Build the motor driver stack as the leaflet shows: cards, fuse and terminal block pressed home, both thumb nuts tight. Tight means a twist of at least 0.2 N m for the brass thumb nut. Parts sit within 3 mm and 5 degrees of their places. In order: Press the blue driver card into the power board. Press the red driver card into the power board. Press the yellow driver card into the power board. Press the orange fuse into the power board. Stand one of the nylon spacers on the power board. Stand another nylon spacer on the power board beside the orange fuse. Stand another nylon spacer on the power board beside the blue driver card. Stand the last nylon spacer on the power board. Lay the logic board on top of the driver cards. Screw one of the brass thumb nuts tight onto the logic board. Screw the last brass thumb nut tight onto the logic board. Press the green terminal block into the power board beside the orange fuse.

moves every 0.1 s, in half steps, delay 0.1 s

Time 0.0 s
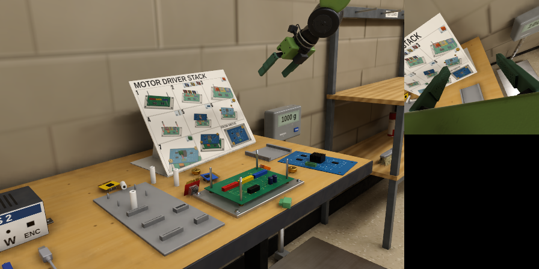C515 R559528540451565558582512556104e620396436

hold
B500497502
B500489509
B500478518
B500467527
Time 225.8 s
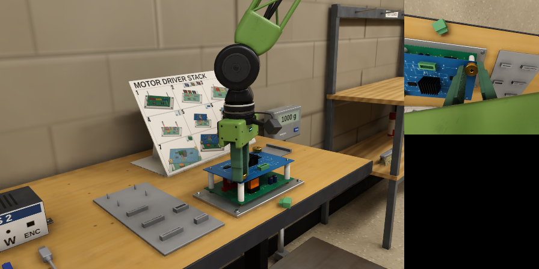C515 R517575418500600500441500419024e588421405

R500500500500584500500
R500500500500584500500
R500500500500584500500
R500500500500584500500
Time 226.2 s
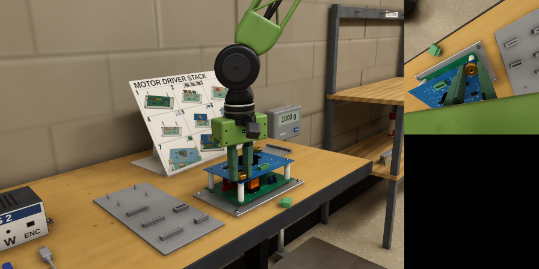C515 R517575418500600500405500469024e588421405

R500500500500584500500
R500500500502582499500
R500500500502582499500
R500500500500584500500
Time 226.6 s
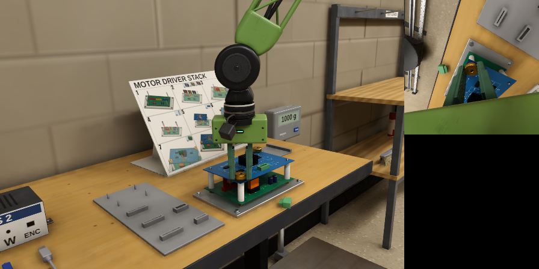C515 R518575418500600500404500529024e588421405

R500500500500584500500
R500500500500584500500
R500500500500584500500
R500500500500584500500
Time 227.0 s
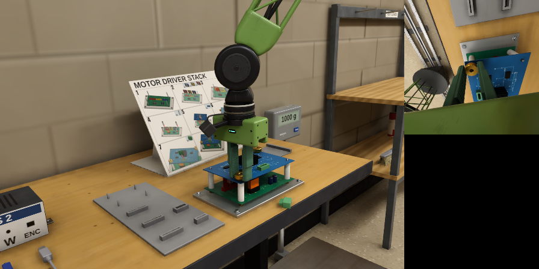C515 R518575418500600500439500579024e588421405

R500500500500584500500
R500500500500584500500
R500500500500568500500
R500500500500534500500
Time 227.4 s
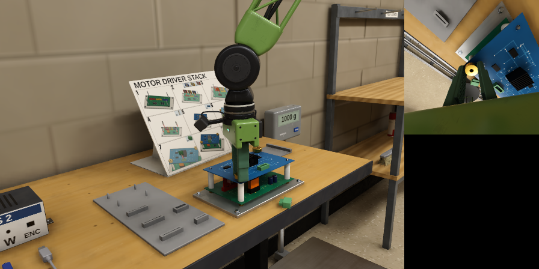C515 R518575418500600500493500600024e588421405

R500500500500510500500
hold
hold
R500500500500500500510
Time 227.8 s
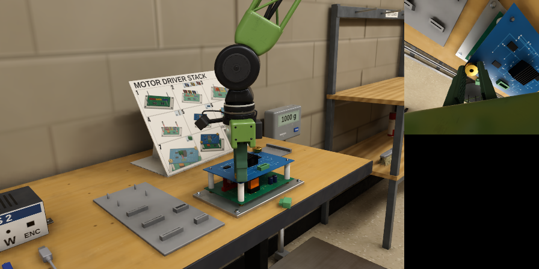C515 R518575418500600500497500600024e588421405

R500500500500500500508
hold
hold
R500500500500484500500
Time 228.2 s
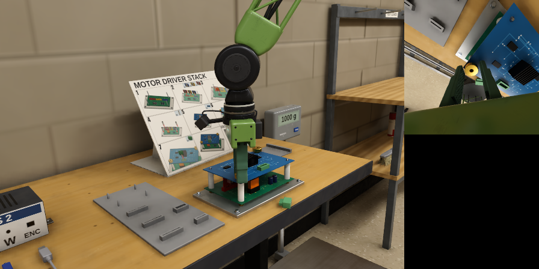C515 R518575418500600500497500600032e588421405

R500500500500452500500
R500500500500426500500
R500500500500416500500
R500500500500416500500
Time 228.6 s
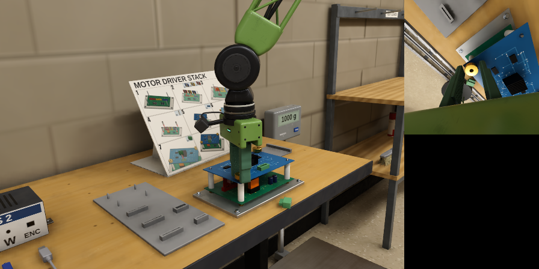C515 R518575418500600500453500588032e588421405

R500500500500418500500
R500500500500418500500
R500500500500416500500
R500500500500416500500
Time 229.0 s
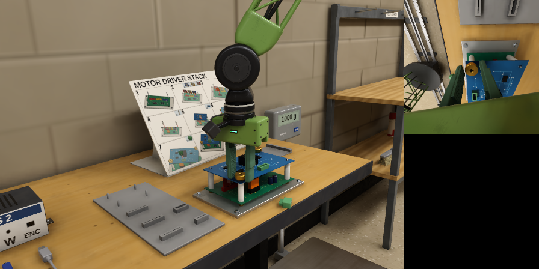C515 R518575418500600500410500544032e588421405

R500500500500416500500
R500498500500416500500
R500498500500418500500
R500500500500418500500
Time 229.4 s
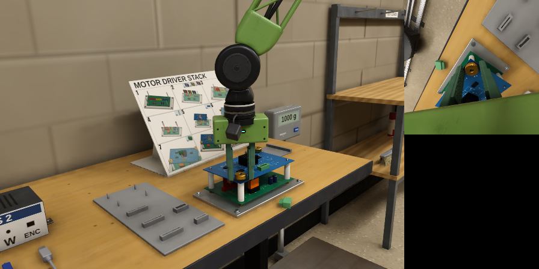C515 R518575418500600500401500484032e588421405

R500502500500416500500
R500500500499416498500
R500500500499416498500
R498500501500416500500
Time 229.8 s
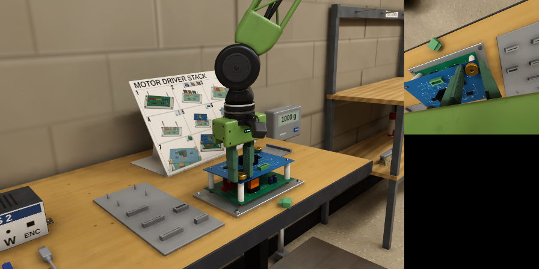C515 R518575418500600500429500430032e588421405

R500500500500418500500
R500500500500418500500
R500500500500416500500
R500500500500416500500
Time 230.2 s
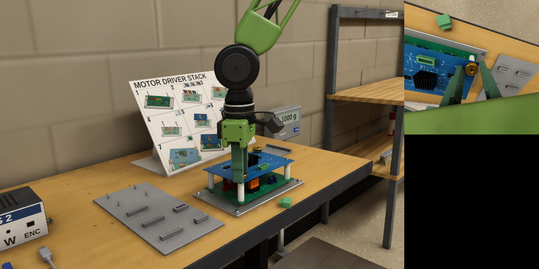C515 R517575418500600500482500402032e588421405

R500500500500416500500
R500500500500418500500
R500500500500418500500
R500500500500416500500
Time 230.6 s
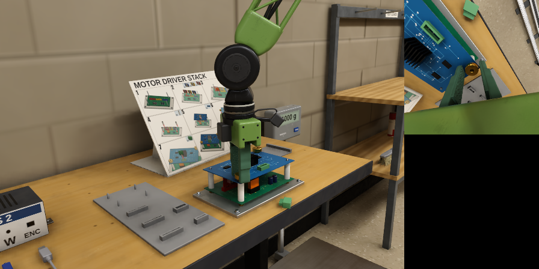C515 R517575418500600500542500409032e588421405

R500500500500416500500
R500500500500416500500
R500500500500416500500
R500500500500418500500
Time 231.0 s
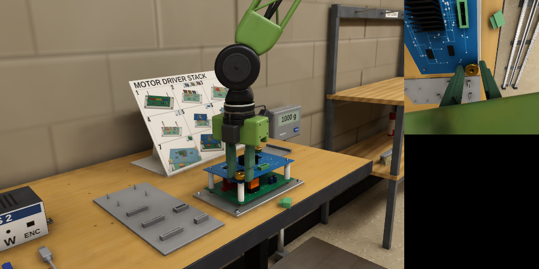C515 R517575418500600500587500451032e588421405

R500500500500418500500
R500500500500416500500
R500500500500416500500
R500500500500418500500
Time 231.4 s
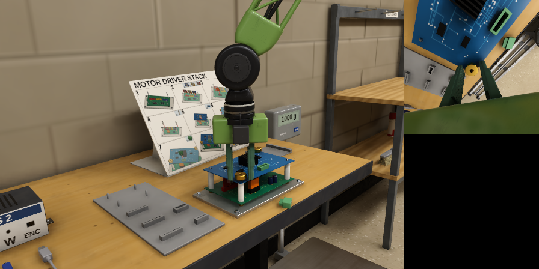C515 R517575418500600500599500511032e588421405

R500500500500418500500
R500500500500416500500
R500500500500416500500
R500500500500422500500
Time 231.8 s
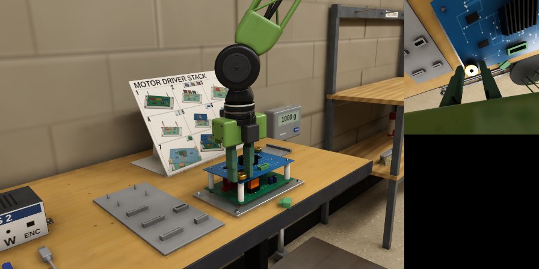C515 R517575418500600500575500566032e588421405

R500500500500450500500
hold
hold
R500500500500500500468
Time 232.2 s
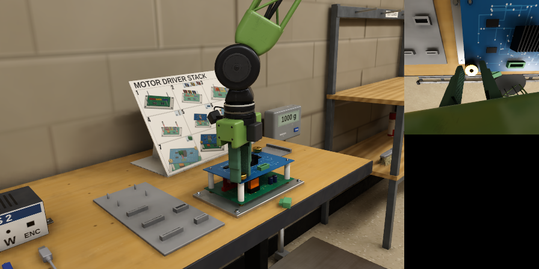C515 R517575418500600500558500581032e588421405

hold
hold
hold
R500500500500506500500
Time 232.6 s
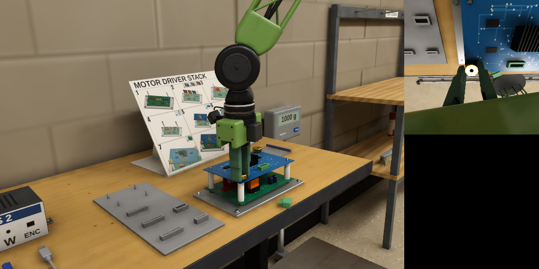C515 R517575418500600500558500581025e588421405

R500500500500536500500
R500500500500566500500
R500500500500580500500
R500500500500584500500
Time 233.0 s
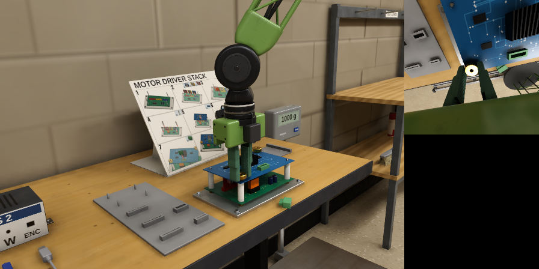C515 R517575418500600500585500552024e588421405

R500500500500584500500
R500500500500584500500
R500500500500584500500
R500500500500582500500
